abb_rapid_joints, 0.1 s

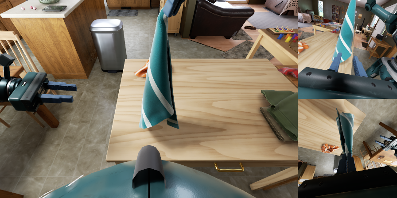R joints 110 28 -67 100 -81 98 -143, 436 -46 1330, 33 27 -91, -64 77 0, 4. L joints 49 82 -64 106 164 -58 -98, 400 230 1122, 11 -97 -21, -99 -11 0, 36. Torso joints 494. Base. Head 0 48. Camera 108 0 1421, 67 0 -74, 0 -100 0
T_ROB_R: MoveAbsJ [109.8,28.0,-66.6,99.7,-81.1,98.0,-143.4], vmax, fine, tool0;
T_ROB_R: g_MoveTo 4.2;
T_ROB_L: MoveAbsJ [49.2,81.7,-64.5,105.9,164.2,-58.1,-97.6], vmax, fine, tool0;
T_ROB_L: g_MoveTo 36.0;
Set_torso [494.3];
Set_base [0.0,0.0,0.0];
Set_head [0.0,48.0];

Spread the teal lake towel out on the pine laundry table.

T_ROB_R: MoveAbsJ [109.8,28.1,-66.6,99.7,-81.1,98.0,-143.3], vmax, fine, tool0;
T_ROB_R: g_MoveTo 6.5;
Set_base [0.1,-0.1,0.0];
Set_head [0.1,47.9];
